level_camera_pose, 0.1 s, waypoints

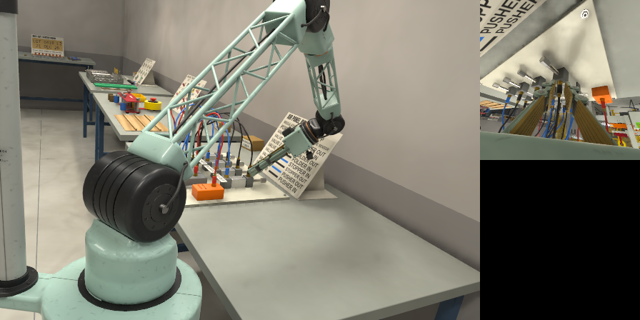R 117 447 1395, -69 70 17, -24 0 -97, 25. Base. Camera 534, 4 29 96, 99 -13 0
R529612599431570517476500403025 B500500500

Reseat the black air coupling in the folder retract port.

R529612599431570517476500403000
